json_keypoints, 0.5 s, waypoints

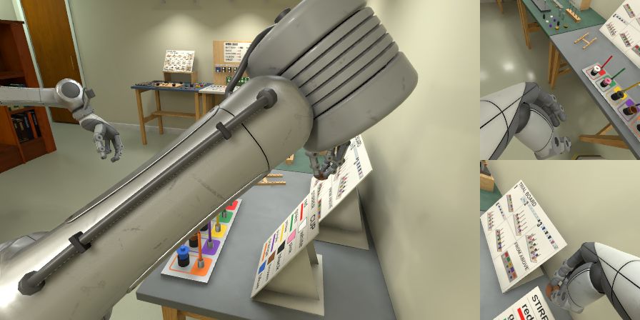R 739 -187 285, 1 1 -100, 88 -48 1, 3, tips 17 39 134, 26 60 136, 6 57 134, -11 47 60. L 451 417 221, -25 -65 -72, -83 -23 50, 26, tips 15 -30 134, 25 -72 135, 7 -72 135, -11 -43 71. Base. Camera 167 -474 579, 65 65 -40, 71 -70 1
{"right": {"points": [737.6, -187.6, 405.2, 729.0, -181.3, 285.2, 749.0, -192.1, 285.3], "thumb": [16.7, 39.4, 134.2], "index": [26.1, 59.9, 136.1], "middle": [6.1, 56.7, 134.0], "ring": [-10.8, 46.5, 60.0]}, "left": {"points": [481.3, 495.1, 307.0, 431.7, 412.1, 232.4, 470.0, 422.5, 209.4], "thumb": [15.1, -29.7, 134.2], "index": [25.2, -72.0, 135.0], "middle": [6.6, -71.6, 135.2], "ring": [-10.6, -43.4, 71.3]}, "base": [0.0, 0.0, 0.000]}

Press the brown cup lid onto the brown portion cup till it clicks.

{"right": {"points": [660.5, -81.5, 425.2, 654.1, -73.5, 305.2, 667.1, -88.7, 305.2], "thumb": [17.6, 50.2, 130.8], "index": [24.2, 51.4, 133.2], "middle": [6.6, 56.2, 133.8], "ring": [-10.8, 46.4, 60.3]}, "left": {"points": [480.0, 494.3, 308.0, 431.3, 411.3, 232.8, 469.5, 422.1, 210.0], "thumb": [15.1, -29.7, 133.9], "middle": [6.6, -71.9, 135.1], "ring": [-10.6, -43.4, 70.5]}, "base": [-0.1, -0.3, 0.001]}
